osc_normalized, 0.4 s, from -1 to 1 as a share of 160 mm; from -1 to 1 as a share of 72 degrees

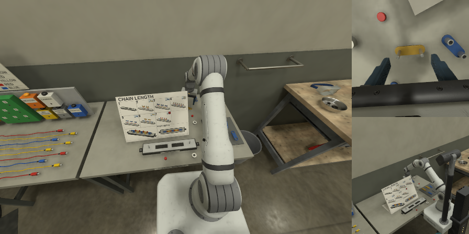R 690 -11 929, 0 0 -100, 31 95 0, 76. Base. Camera 0 144 1580, 64 -5 -77, -8 -100 0

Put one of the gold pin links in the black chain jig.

[0.002, -0.005, -0.212, 0.000, 0.000, 0.000, -0.22, 0.000, 0.000, 0.000]
